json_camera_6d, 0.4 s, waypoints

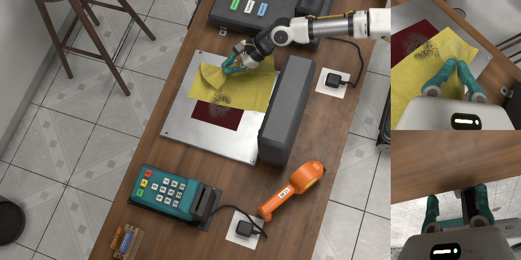R 560 -434 1389, 15 36 92, 36 -89 29, 72. L 91 -178 1358, -73 42 55, -22 -89 39, 2. Camera 1256, -14 -36 -92
{"right": {"position": [0.560, -0.434, 1.389], "rotation": [-0.923, -0.286, 0.258, 0.356, -0.888, 0.291], "gripper": 0.072}, "left": {"position": [0.091, -0.178, 1.358], "rotation": [-0.653, -0.166, -0.739, -0.220, -0.892, 0.395], "gripper": 0.002}}

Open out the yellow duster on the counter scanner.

{"right": {"position": [0.560, -0.434, 1.389], "rotation": [-0.923, -0.286, 0.257, 0.356, -0.888, 0.292], "gripper": 0.072}, "left": {"position": [0.085, -0.230, 1.337], "rotation": [-0.641, -0.531, -0.555, 0.215, -0.818, 0.534], "gripper": 0.002}}
